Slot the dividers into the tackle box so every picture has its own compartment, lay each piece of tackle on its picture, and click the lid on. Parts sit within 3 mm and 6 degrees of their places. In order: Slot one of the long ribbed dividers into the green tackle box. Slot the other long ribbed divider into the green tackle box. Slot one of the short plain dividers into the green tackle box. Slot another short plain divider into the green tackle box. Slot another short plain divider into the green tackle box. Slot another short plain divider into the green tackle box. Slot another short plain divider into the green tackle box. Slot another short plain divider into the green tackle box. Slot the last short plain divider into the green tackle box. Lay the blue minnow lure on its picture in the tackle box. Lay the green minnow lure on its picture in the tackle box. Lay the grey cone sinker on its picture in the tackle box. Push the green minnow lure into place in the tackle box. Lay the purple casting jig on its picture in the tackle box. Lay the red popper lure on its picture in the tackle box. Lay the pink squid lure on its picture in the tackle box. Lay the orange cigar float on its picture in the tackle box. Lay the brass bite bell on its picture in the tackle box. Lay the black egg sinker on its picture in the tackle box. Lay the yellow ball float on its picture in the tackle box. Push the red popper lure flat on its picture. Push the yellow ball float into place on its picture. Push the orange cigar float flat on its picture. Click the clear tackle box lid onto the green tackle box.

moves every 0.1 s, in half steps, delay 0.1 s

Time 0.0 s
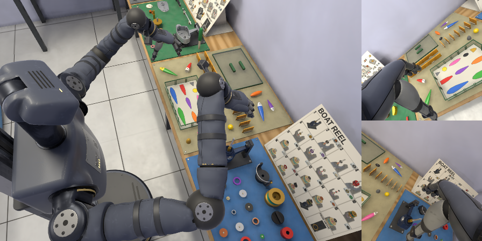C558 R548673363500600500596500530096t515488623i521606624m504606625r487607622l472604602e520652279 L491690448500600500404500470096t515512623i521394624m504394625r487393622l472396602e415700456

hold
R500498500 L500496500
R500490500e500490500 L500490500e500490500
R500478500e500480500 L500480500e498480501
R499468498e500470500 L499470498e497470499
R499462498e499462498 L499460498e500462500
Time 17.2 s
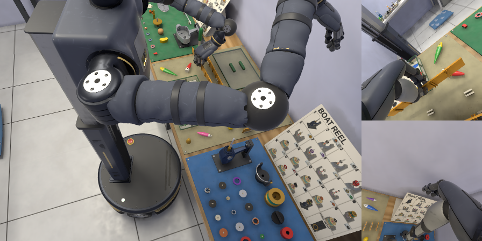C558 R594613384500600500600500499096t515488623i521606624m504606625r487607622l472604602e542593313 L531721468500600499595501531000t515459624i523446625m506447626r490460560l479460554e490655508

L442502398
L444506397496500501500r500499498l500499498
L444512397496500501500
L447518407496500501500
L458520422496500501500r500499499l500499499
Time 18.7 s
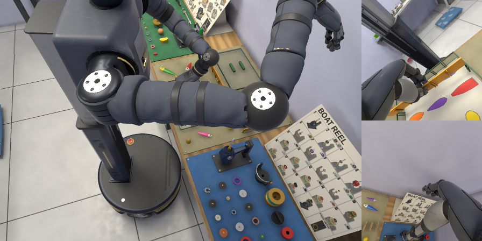C558 R594613384500600500600500499096t515488623i521606624m504606625r487607622l472604602e542593313 L510728429498600492597504525000t515459624i523446625m506447626r490457556l478458551e488670495

L499512503
L500510504
L499508503
L500508500502500499500
L499508498504500500500
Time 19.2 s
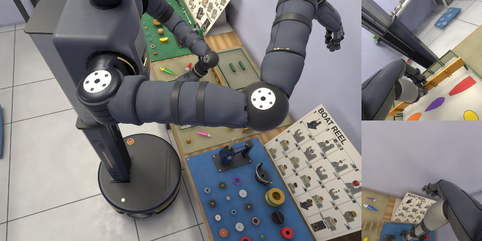C558 R594613384500600500600500499096t515488623i521606624m504606625r487607622l472604602e542593313 L510731429497600492597505525000t515459624i523446625m506447626r490457556l478458551e488671495

L501508497505500502500
hold
L500502500502500499500
hold
hold
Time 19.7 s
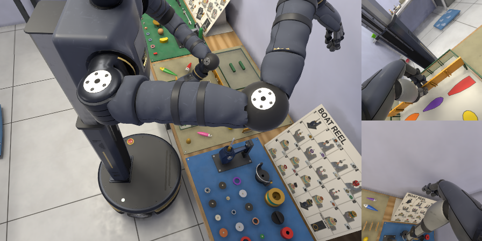C558 R594613384500600500600500499096t515488623i521606624m504606625r487607622l472604602e542593313 L510732429497600495597504525000t515459624i523446625m506447626r490457556l478458551e488672493

L500510500498500501500
L501522502497500499500
L499528503
L499526503
L500520500
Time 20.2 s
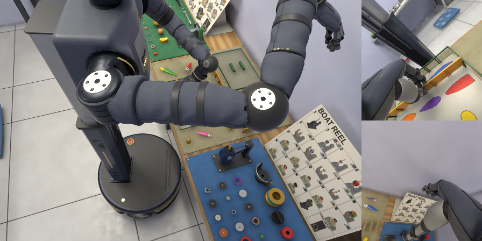C558 R594613384500600500600500499096t515488623i521606624m504606625r487607622l472604602e542593313 L510738429497600494597504525000t515459624i523446625m506447626r490457556l478458551e488673492

L500512500
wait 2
L500500500
hold
Lt501490496i499505498m500506497
Lt500496499i500502499m500502499
Lt500501500i500499500m500499500
Lt500502500i500498500m500498500
Lt500503500i500497500m500497500
Lt500504500i500496500m500496500
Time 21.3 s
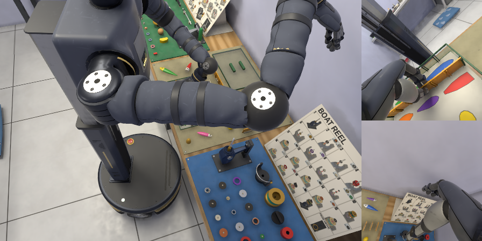C558 R594613384500600500600500499096t515488623i521606624m504606625r487607622l472604602e542593313 L510739429497600493597504525002t515461625i523444625m506445626r490457556l478458551e487673492

Lt500507500i500494500m500493500r500502504l501502503
Lt500505500i500496501r500501503l501503504
Lr500502507l500501504
Lm500499500r500500504l500501502
Lr500501503l500500502
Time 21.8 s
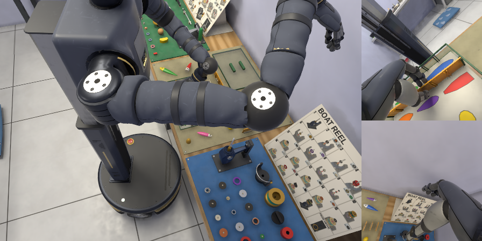C558 R594613384500600500600500499096t515488623i521606624m504606625r487607622l472604602e542593313 L510739429497600493597504525015t515468625i524438626m506438626r490458560l478460554e487673492

L500490500r500500502
L500478500r500500502l501500502
L500466500r500500502
L499458498r500500502l500500502
L499466498l500500502
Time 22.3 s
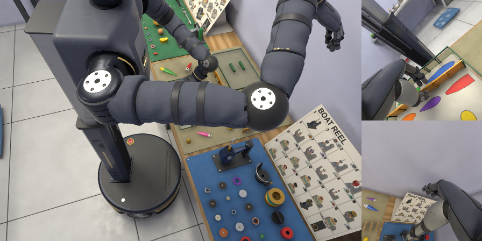C558 R594613384500600500600500499096t515488623i521606624m504606625r487607622l472604602e542593313 L510734429497600493597504525015t515468625i524438626m506438626r490459564l479460557e488671494

L500480500r500501501
L500492500r500501501
hold
hold
L500486500
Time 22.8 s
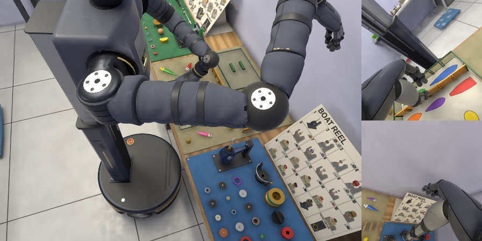C558 R594613384500600500600500499096t515488623i521606624m504606625r487607622l472604602e542593313 L510730429497600493597504525015t515468625i524438626m506438626r490460566l478460559e488671494

L500470500
L500450500
L500434500
L500416500e528464524
L500406500e535458525
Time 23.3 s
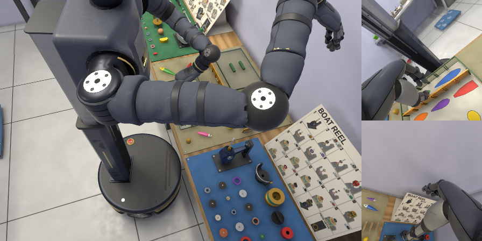C558 R594613384500600500600500499096t515488623i521606624m504606625r487607622l472604602e542593313 L510720429498600493597504525015t515468625i524438626m506438626r490460566l478460559e490668497

L500412500e536456523
L500428500e530462517
L500450500e521476509
L499468498
L500484500
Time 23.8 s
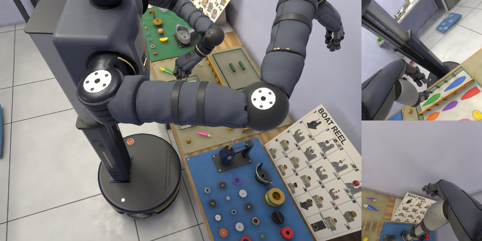C558 R594613384500600500600500499096t515488623i521606624m504606625r487607622l472604602e542593313 L510699429498600493597504524015t515468625i524438626m506438626r490460566l478460559e498658502

hold
hold
hold
L500500500500498500500
L507500497500492500500
L520500497501482497500e491506499
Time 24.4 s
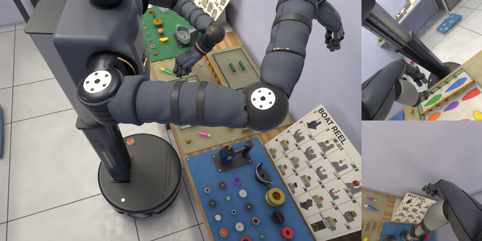C558 R594613384500600500600500499096t515488623i521606624m504606625r487607622l472604602e542593313 L510697429497600494597504526015t515468625i524438626m506438626r490460566l478460559e498658502

L536502499502468495500e484512497
L550502502502456495500e478514500
L561500509502444495500e475516501
L570500516503436497500e468518501
L577500528503428497500e464518501
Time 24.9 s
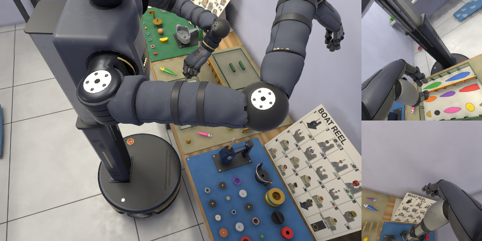C558 R594613384500600500600500499096t515488623i521606624m504606625r487607622l472604602e542593313 L523698430503600496580500560015t515468625i524438626m506438626r490460566l478460559e492662502

L578498541504424499500e460516502
L573498551503422501500e460516502
L568500560501424502500e460514502
L560500567501430502500e460512502
L551500566501436502500e465508503
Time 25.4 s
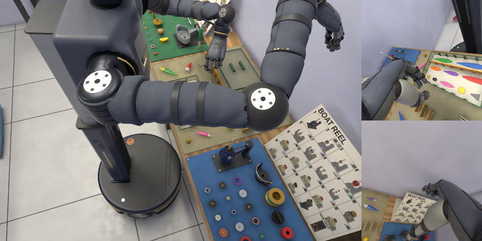C558 R594613384500600500600500499096t515488623i521606624m504606625r487607622l472604602e542593313 L541697442503600500529499596015t515468625i524438626m506438626r490460566l478460559e484665502

L538500560499446503500e471506502
L525500550499460503500e477504502
L515500535501474502500e485502501
L508500516e494502500
L501500504502496499500
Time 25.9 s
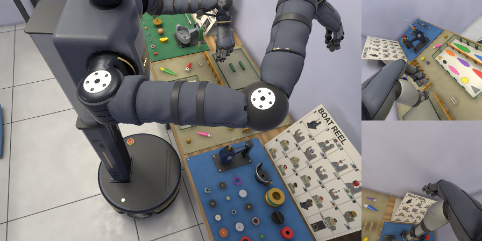C558 R594613384500600500600500499096t515488623i521606624m504606625r487607622l472604602e542593313 L550697457500600500483500599015t515468625i524438626m506438626r490460566l478460559e477667503

hold
L499500498500500500500
hold
L501500502500496500500
L501504508500486500500
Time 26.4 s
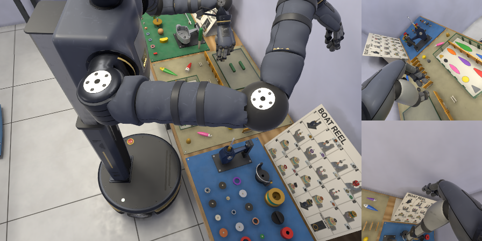C558 R594613384500600500600500499096t515488623i521606624m504606625r487607622l472604602e542593313 L550698457500600500482500598015t515468625i524438626m506438626r490460566l478460559e476667503

L504510516500472500500
L505518524500458500500
L504526528500444500500
L505536530500432500500
L507542529500424500500e439530468
